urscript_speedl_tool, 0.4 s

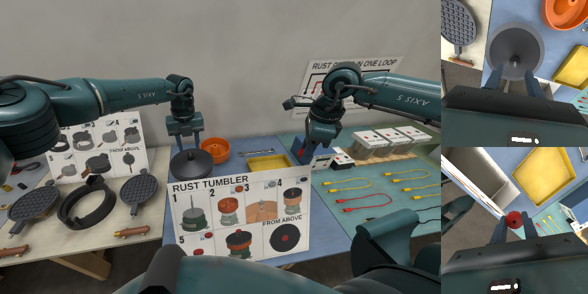R 246 318 337, -1 100 1, 35 0 94, 31. L -111 367 425, 0 100 0, 96 0 27, 46. Base. Head -16 41. Camera 616, 0 66 76, 100 0 0

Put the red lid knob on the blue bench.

speedl(in_tool([-0.240, 0.036, 0.006, 0.00, 0.01, 1.74]), a=5) # right
rq_move(255) # right
speedl(in_tool([-0.001, 0.001, 0.006, 0.00, 0.00, 0.00]), a=5) # left
rq_move(147) # left
set_base([0.000, 0.000, 0.000])
set_head([0.00, 0.00])
